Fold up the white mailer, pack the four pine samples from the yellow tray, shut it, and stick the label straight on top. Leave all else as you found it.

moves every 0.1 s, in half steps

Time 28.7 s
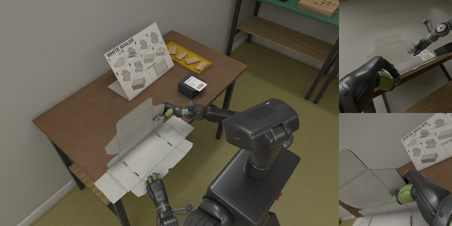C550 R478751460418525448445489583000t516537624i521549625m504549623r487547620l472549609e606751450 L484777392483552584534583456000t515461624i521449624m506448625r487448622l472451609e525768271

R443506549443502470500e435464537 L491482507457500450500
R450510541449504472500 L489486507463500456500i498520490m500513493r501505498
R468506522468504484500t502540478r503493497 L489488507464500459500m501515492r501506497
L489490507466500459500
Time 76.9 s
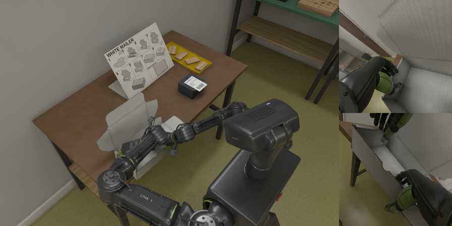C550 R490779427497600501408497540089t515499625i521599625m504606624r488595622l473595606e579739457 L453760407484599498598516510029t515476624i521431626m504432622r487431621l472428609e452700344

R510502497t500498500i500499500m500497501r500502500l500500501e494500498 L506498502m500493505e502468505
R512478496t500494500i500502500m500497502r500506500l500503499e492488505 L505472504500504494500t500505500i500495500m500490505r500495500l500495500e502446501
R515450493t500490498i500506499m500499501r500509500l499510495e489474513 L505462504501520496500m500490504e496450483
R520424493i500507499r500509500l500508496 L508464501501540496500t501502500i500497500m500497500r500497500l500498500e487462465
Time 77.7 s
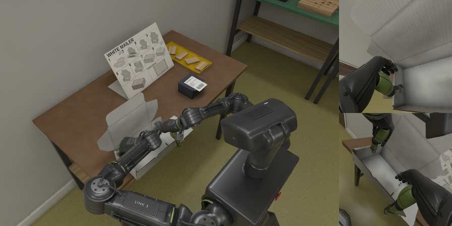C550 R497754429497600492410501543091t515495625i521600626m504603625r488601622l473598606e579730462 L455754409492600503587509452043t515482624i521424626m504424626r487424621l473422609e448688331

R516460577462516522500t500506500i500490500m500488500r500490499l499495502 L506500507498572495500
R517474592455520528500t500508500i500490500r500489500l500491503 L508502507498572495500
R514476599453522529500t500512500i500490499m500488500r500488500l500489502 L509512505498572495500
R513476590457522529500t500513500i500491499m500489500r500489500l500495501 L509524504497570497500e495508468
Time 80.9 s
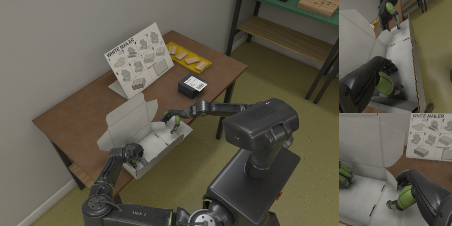C550 R495770458453581465432493573061t515509625i521586625m504584626r488585622l472587609e611741457 L460778414500600500468500405045t516484625i521423626m504423625r487423621l473421609e445701322

R493492429528506487500
R477496431533510487500i500498500 Lt497497499
R460500436536516490500i500497500
R448502444539520493500 Lt496497499
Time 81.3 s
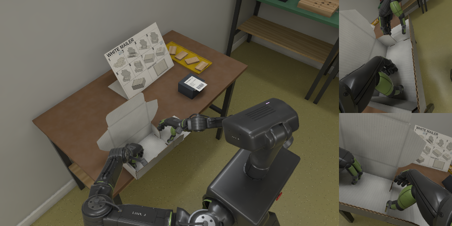C550 R490769444458590492439478576060t515509625i520585625m504584626r488585622l472587609e599750451 L460778414500600501468501405045t515484624i521423626m504423625r487423621l473421609e445701322

R438506455541522494500i501497500
R432510470539524498500e394530452
R430516487533524504500e412520456
R458506499 Lt496497500
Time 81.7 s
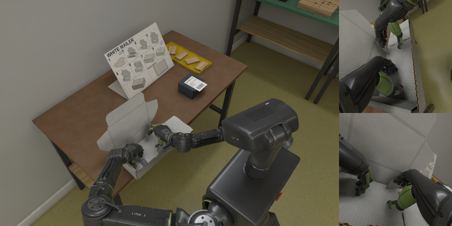C550 R477771439459588522453459578059t515509625i521582625m504584626r488585622l472587609e578757441 L460778414500600501468501405045t515483624i521423626m504423625r487423621l473421609e445701322

R515476506493492497500i501501501 Li501498500
R550444515478476485500t500497500i501506501m500503500r500503500l501503500
R546422526479466477500i500507500
R532416527488464481500t500492499i500512499m500508499r500508500l501505499 Li500499500
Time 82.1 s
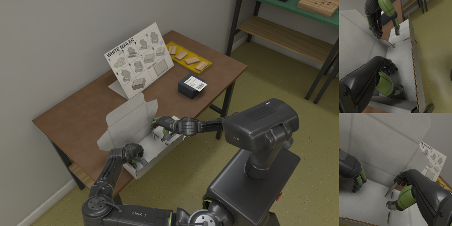C550 R485759443466594505436473572065t515507625i522588626m504587626r488587622l473590609e582751449 L460778414500600501468501405046t515483624i521423625m504423625r487423621l473421609e445701322

R535424522497464492500i499508499e539442555 Li500499500
R551446513503468510500t500489500i499510500m500511500r500511500l499508497 Le500502504
R573472504511476534500t500491500m500508500r500508500l499508497 Lm501500500
R582496497515482544500i500504500r500506500e671492488 L500522494t495497500
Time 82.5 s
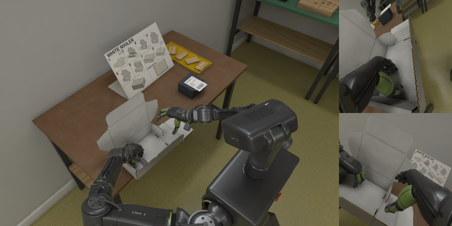C550 R497749445454589502427461556088t514495624i521599626m504598625r488599622l472598606e599744457 L460778414500600501468501405046t516483624i521423625m504423625r487423621l473421609e445700322

R577508493518488543500e660484473
R567516491517494539500m500501500e638488458 Li500499500m500500501
R545536494513496528500e597504451 Li500499500m499500500
R516562502 Lt495496500
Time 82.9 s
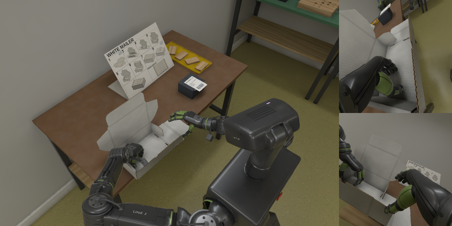C550 R509754444433574508437438547090t514494624i521599625m504599625r488600622l472599605e628742449 L460778414500600500468500405045t514483624i521423625m504423625r487423621l473421609e445700323

R485564516502496501500t501505501i500497500m500498500r500496500l500497502
R456536531500492494500t501521502i500490502m500494500 Li500500501
R437512532498488489500t500505500i500495500r500495500l500497502 Lt496497501
R427502517499486487500t500496499i500497499m500495500r500495500 Lt497497500i501501500
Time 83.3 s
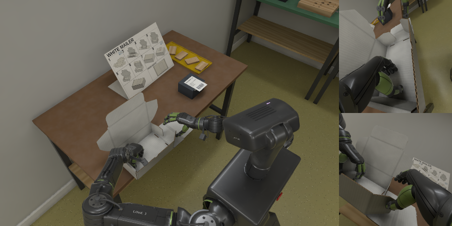C550 R499761449437578503431442543075t515503625i521592626m504594625r488595622l472596607e623744450 L460778414500600500468500405045t514483625i521423626m504423625r487423621l473421609e445700323

R424500497499486487500i500500499m500495500r500495500l500498501
R424502480499486487500i500497499r500496500l500496501
R433504462497486484500t501510501i500497501m500499500r500496500l500496502
R445504447497486480500t501512501r500499500l500499501e419488521
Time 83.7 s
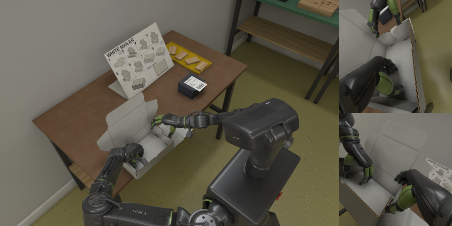C550 R485762443447584496420451535077t514498625i521590626m504590625r488590622l472591608e605743456 L460778414500600500468500405045t515483625i521423625m504423625r487423621l473421609e445699323

R456502436495486474500t501510501r500501500
R464500431494488470500t501501500i500503500m500503500r500505500l500504499 Li500501501
R484490462497494484500t501500500i500501499m500498500r499500500l501500500
R514476526502506511500t502515500i500493500m500494500r500499500
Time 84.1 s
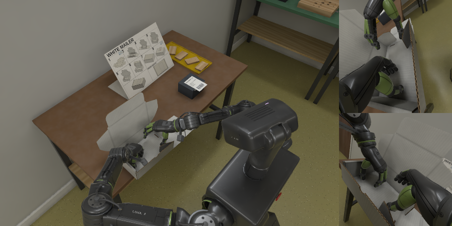C550 R479762433460591490412465530073t514504625i521591626m504592625r488593622l472593608e590740459 L460778414500600500468500405045t515483625i522423626m504423625r487423621l473421609e445700323

R542464569506516530500t502528498i499485500m500490500l500499500 Lt496496499
R563456571510520531500t503536493i499480499m500489499 Li499501500
R575454556514524525500t502523495i500488499m500494499
R583460540518530520500t500496500i500502500m500502500r500501500l499503499 Li499501500
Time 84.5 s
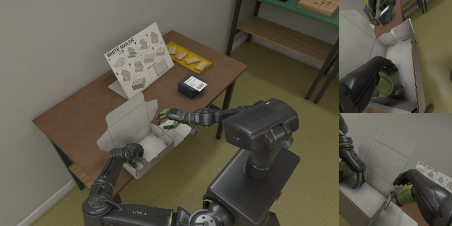C550 R493752448441580506428444540023t517539620i520572625m504580624r488591622l473589609e609740458 L460778414500600501468501405046t514484624i521424626m504423625r487423621l473421609e445700322

R588480527520532514500t498474504i501513500m500506501r500498500l499501500e587500473
R590508521521530512500t498466504i500517500m500509501r500500499l499503499e589498467 Lt497495500
R588534521524526511500t499480501i500508499m500502500r500496500l500498500
R584556517522522508500t500490500i500503500m500501500r500498500l500499500 Li500501500
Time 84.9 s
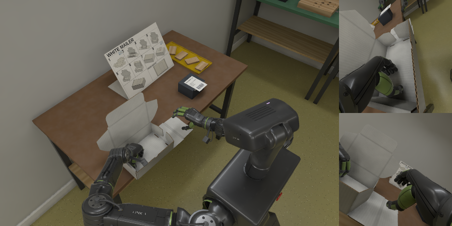C550 R513755454438572531442431543065t515508625i521587625m504587625r488589621l473588610e628740451 L460778414500600501468501405045t514483624i520423626m504423625r487423621l473421609e445700323

R576568514521518506500t500501500i500497500m500497500r500495500 Lt498495500
R573574510521518506500t500502500r500497500l499502499
R554582510518514504500m500498500e537516454
R522592510l499502499e507530464
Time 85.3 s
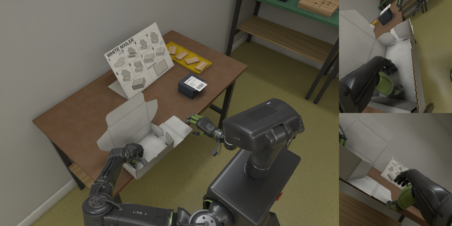C550 R526771457439564547450423539061t515509624i521585625m504585625r488585621l473585610e641742440 L460778414500600501468501405045t514483625i521423626m504423625r487423621l473421609e445700323

R501580509e493534474
R497542503l499502499e494520487 Lt499495499i501502499
Rl499503499e496504499
hold
hold
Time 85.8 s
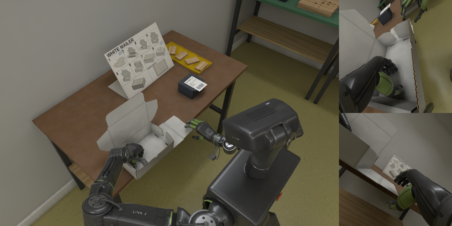C550 R526779457439564547450423540060t515509624i521585625m504585625r488585621l473583611e640746437 L460778414500600500468500405045t515483624i521424625m504423625r487423621l473421609e445700323

L498522493
Li500501501
R495500502 Lt499495500
Lm500501501
hold
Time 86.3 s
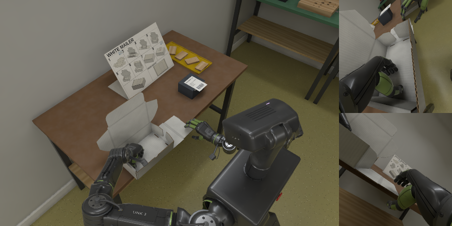C550 R526779458439564547449423540060t515509624i521585625m504585625r488585621l473583611e640746437 L460778414500600501468501405044t515483624i521424625m504423625r487423621l473421609e445700323

hold
Lt499495500i499500500
R494498504
R472494524
R452488542
R460462532497502501500
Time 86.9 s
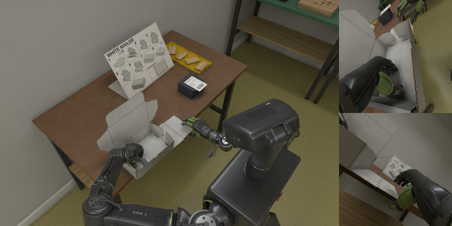C550 R521778462439564547450423540060t515509624i521585625m504585625r488585621l473583611e636748438 L460778414500600501468501405044t515483624i521424625m504423625r487423621l473421609e445700323

R481436510493504502500 Li500499500m501500500
R493424497490504503500e496474526 Lt499495500
R493424495489504507500e493476525
R488428491486506510500e487488518
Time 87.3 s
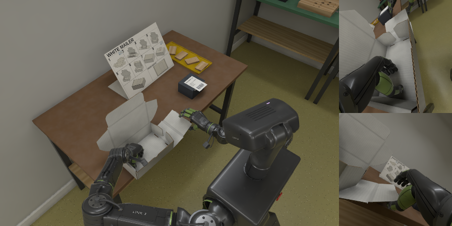C550 R518763463439565544453425546062t515508624i521585625m504585625r488585621l473583611e634744443 L460778414500600501468500405044t515483624i521424625m504423625r487423621l473421609e445700323

R482430487481506512500
R471434481472504511500t501502500
R463442473464500510500
R454450468460498510500t502503500
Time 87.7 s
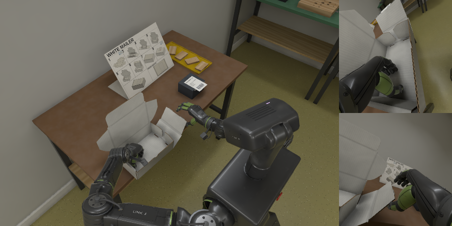C550 R513749459434568532461432562062t514508624i521585625m504585625r488585621l473583611e627746446 L460778414500600500468500405044t515483624i521424625m504423625r487423621l473421609e445700323

R450462464459496506500 Lm499500500
R446484456471490487500 Lt499496500
R446504452485480466500e409494536
R452518456496470454500 Li500499501
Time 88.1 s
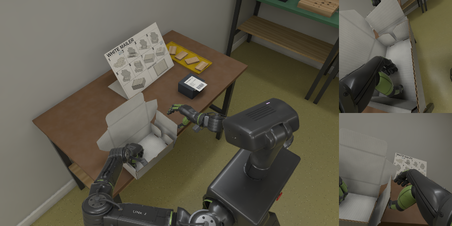C550 R502746449439579512451451572059t515511624i521585625m504585625r488585621l473583611e610749451 L460778414500600500468500405044t515483624i521424625m504423625r487423621l473421609e445700323

R461520466502464449500
R474512479508458456500
R485500490509452465500t500499500 Lt499497500
R489496494509446469500t499498500i501499500
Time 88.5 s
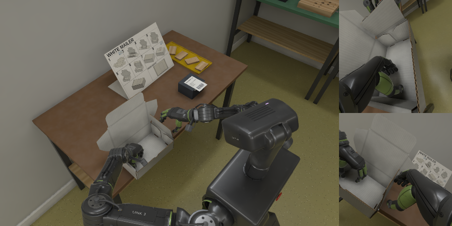C550 R497749444466594502418469549059t516511624i520585625m504585625r488585621l473583611e599740459 L460778414500600501468501405044t515483624i521424626m504423625r487423621l473421609e445700323

R489494496512444473500
R487494495512444475500
R485498494510444478500 Li499498500
R484506492506440489500 Li499497500
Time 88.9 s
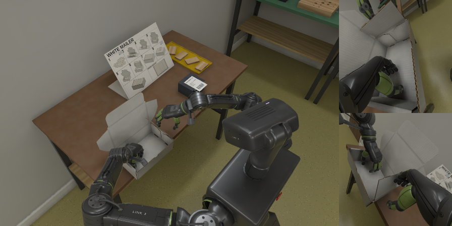C550 R495748443484599501402484509060t515509624i520584625m504585625r488585621l473583611e594730464 L460778414500600501468501405044t515483625i521424626m504423625r487423621l473421609e445700323

R482514491501436498500
R481520493499436502500
R479524494499436502500i501502501 Lt499497500
R476530495499436502500i501503501
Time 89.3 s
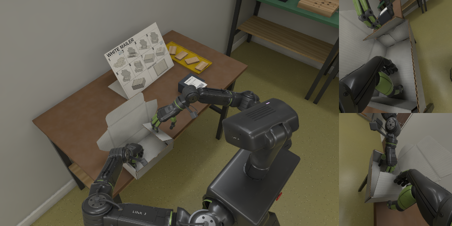C550 R491751442486599495406485469059t515509624i521583625m504585625r488585621l473583611e590730464 L460778414500600500467500405044t515483624i521424625m504423625r487423621l473421609e445700323

R476536495499440502500t500501500i501502501m500499500r500499500 Li500497500
R481550495500452500500i501501500
R484564496503466497500t500506500i500496500m500494500r500494500l499502498
R495568502509482493500t500512500i500491499m500488500r500488500l499495498 Lm501500500
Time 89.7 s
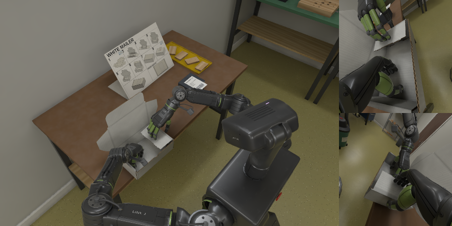C550 R487762441489599489427485433058t515511624i522584626m504583625r488583621l473584611e580733461 L460778414500600500467500405044t515482624i521423625m504423625r487423621l473421609e445700323

R505562508511494489500t500512500i499490499m500488500r500488500 Lt499498500
R511548515511500489500t500511500i500488499m500501500r500488500l500491499
R515530516510500491500t500497500i500495500r500495500
R510514512507500494500i500496500r500501500l500494500
